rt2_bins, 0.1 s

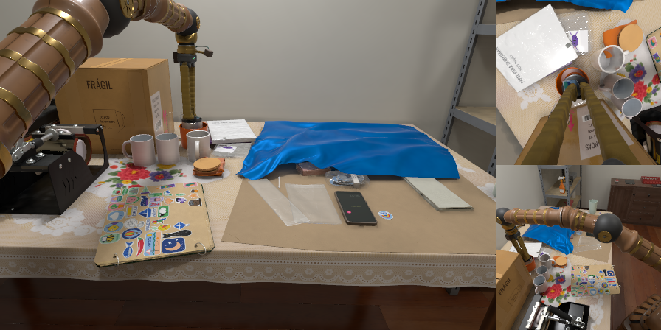R 920 727 136, -5 -4 -100, -81 -58 7, 7. Camera 244 -287 462, 64 65 -41, 72 -70 1

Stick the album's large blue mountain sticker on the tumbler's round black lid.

0 127 127 128 127 129 128 204
